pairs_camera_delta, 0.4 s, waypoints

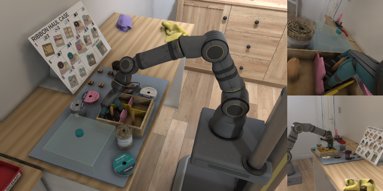R -126 84 965, 9 85 52, -88 31 -35, 57, tips 13 -8 104, 13 87 104, 5 36 61. Base. Camera 749, 0 -74 -67

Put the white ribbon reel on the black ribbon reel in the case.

position x=+10 y=-55 z=-35 rotation rx=+0.1 ry=+1.0 rz=+0.3 grip=+1 thumb thumb_x=+0 thumb_y=-2 thumb_z=-1 index index_x=+0 index_y=+2 index_z=-1 middle middle_x=+0 middle_y=+0 middle_z=+1 | base forward=+0 left=+0 turn_left=+0.0
